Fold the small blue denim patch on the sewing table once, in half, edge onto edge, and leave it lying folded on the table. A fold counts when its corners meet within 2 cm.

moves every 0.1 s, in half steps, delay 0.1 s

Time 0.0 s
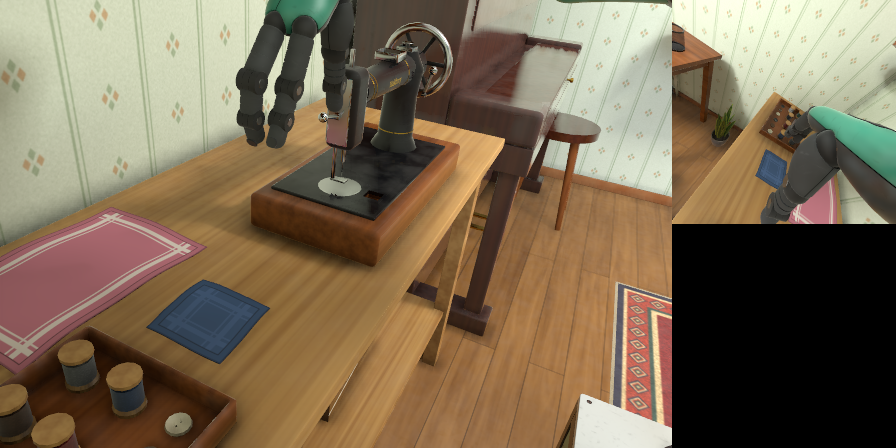C530 R490542386500600500454500411119t521486652i530630654m506630655

hold
Ri499500500m500498500
Ri497500500m500476498
Ri494500500m501446482
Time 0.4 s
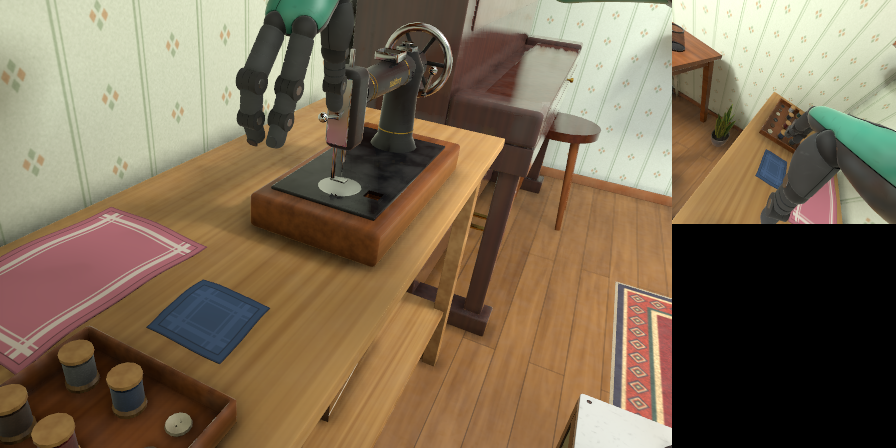C530 R490542386500600500454500411119t521486652i529630654m506629654

Ri493500499m502433454
Rm502451448
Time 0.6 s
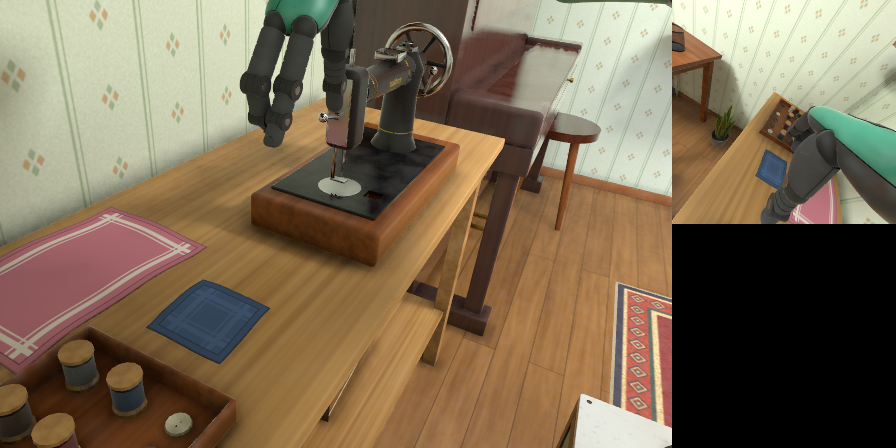C530 R490542386500600500454500411103t521486652i526629653m506590645

Rm502478462
hold
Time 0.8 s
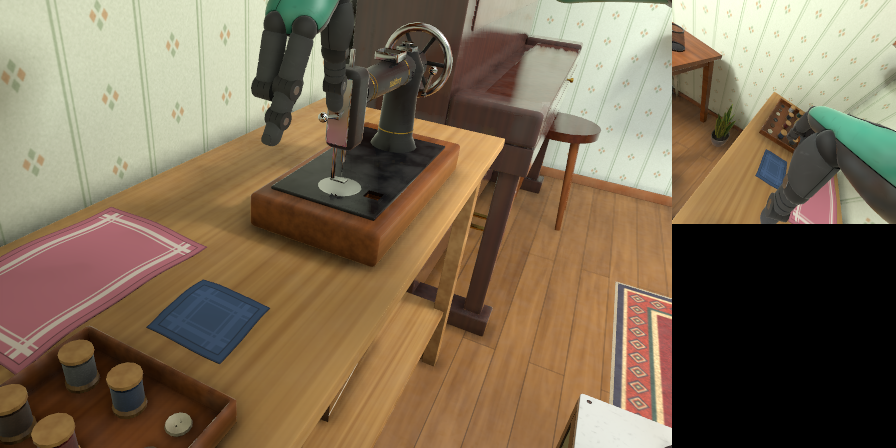C530 R490542386500600500454500411085t521486652i522626654m508557606

Rm501498492
Ri499499500m500499494
